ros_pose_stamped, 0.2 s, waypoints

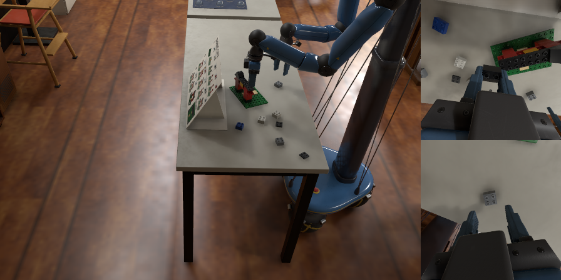R 343 -135 100, 0 0 -100, 65 -76 0, 52. L 520 65 159, 0 0 -100, -6 -100 0, 31. Base. Camera 777 1619 1203, -4 -74 -67, -100 2 4
right_pose: {position: {x: 0.3427, y: -0.1346, z: 0.0996}, orientation: {x: -0.937, y: -0.348, z: 0.001, w: 0.001}}
right_gripper: {position: 0.0524}
left_pose: {position: {x: 0.5195, y: 0.0653, z: 0.1590}, orientation: {x: -1.000, y: 0.032, z: 0.000, w: 0.002}}
left_gripper: {position: 0.0307}
base: {forward: 0.0000, left: 0.0000, turn_left: 0.000}

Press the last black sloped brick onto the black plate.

right_pose: {position: {x: 0.3420, y: -0.1344, z: 0.0996}, orientation: {x: -0.937, y: -0.348, z: 0.001, w: 0.001}}
left_pose: {position: {x: 0.5197, y: 0.0555, z: 0.1602}, orientation: {x: -0.993, y: -0.114, z: -0.001, w: 0.000}}
left_gripper: {position: 0.0003}
base: {forward: 0.0000, left: 0.0001, turn_left: 0.000}
